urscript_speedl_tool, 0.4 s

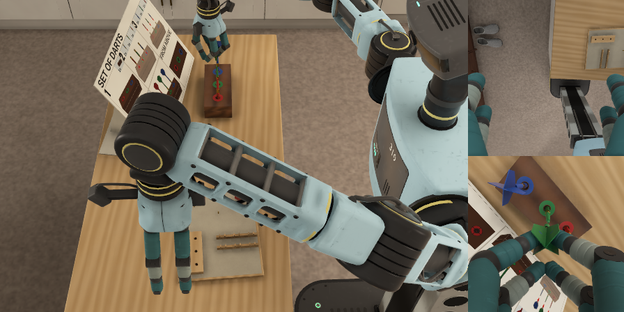R -73 1015 1192, 0 100 0, 74 0 -67, 5, tips 18 -10 131, 19 11 131, -19 5 131, -19 -8 131. L -90 669 396, 0 100 0, -3 0 100, 112, tips 19 66 131, 19 -66 131, -19 -66 131, -19 66 131. Base. Camera 1194, -1 78 63, 100 1 0

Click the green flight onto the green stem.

speedl(in_tool([-0.002, 0.006, 0.020, 0.03, 0.01, 0.00]), a=5) # right
rq_move(255) # right
set_thumb([0.000, 0.000, 0.000]) # right
set_index([0.000, 0.000, 0.000]) # right
set_middle([0.000, 0.000, 0.000]) # right
set_ring([0.000, 0.000, 0.000]) # right
speedl(in_tool([0.000, 0.000, 0.000, 0.00, 0.00, 0.00]), a=5) # left
rq_move(0) # left
set_thumb([0.000, 0.000, 0.000]) # left
set_index([0.000, 0.000, 0.000]) # left
set_middle([0.000, 0.000, 0.000]) # left
set_ring([0.000, 0.000, 0.000]) # left
set_base([0.000, 0.000, 0.000])
